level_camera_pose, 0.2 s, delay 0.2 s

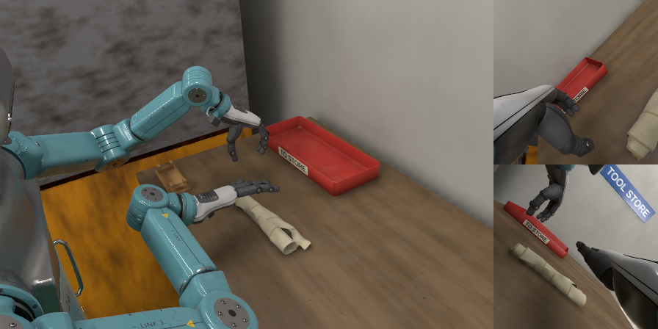R -67 606 752, 42 88 21, 80 -47 37, 28, tips 59 103 73, 27 143 97, 4 150 105. L -47 564 971, -2 100 -1, -90 -2 -44, 58, tips 15 -10 124, 21 -83 125, 4 -83 125. Base. Camera 1547, -5 52 85, 100 9 0
R483651438542588521580453537028t500500500i500500500m500500500 L488641493498600499410498456058t500500500i500500500m500500500 B500500500

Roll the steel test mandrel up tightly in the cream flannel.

R483658438543588520580453538029t497501501m500503497 Lt500501500i500499500
